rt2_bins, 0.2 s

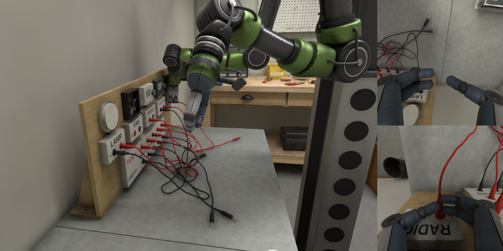R 511 -270 964, 4 0 -100, -10 99 -1, 2, tips 0 -10 127, 12 10 130, -12 10 131. L 314 389 1075, 22 0 -97, 0 100 0, 20, tips 0 19 129, 12 -18 130, -12 -18 130. Base. Camera 225 874 1252, 18 -93 -33, -98 -18 -2

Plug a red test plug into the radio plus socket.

0 132 128 128 128 126 128 255 128 128 128 128 128 128 128 128 128 128 128 128 128 128 128 214 128 128 128 128 128 128 128 128 128 128 128 128
